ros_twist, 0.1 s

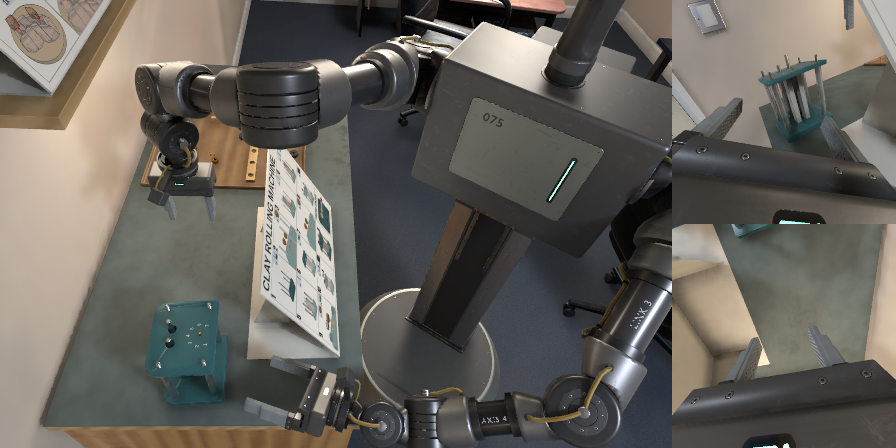R 442 -497 206, 0 1 -100, 59 -81 -1, 66. L 600 -182 121, 29 -96 0, -83 -25 -50, 110. Base. Camera 808 41 920, -56 -31 -77, -56 83 7

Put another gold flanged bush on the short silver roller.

right_twist: {linear: {x: -0.142, y: -0.141, z: -0.034}, angular: {x: -0.05, y: -0.04, z: 0.02}}
right_gripper: {position: 0.064}
left_twist: {linear: {x: 0.000, y: 0.000, z: 0.000}, angular: {x: 0.00, y: 0.00, z: 0.00}}
left_gripper: {position: 0.110}
cmd_vel: {linear: {x: 0.000, y: 0.000}, angular: {z: 0.00}}
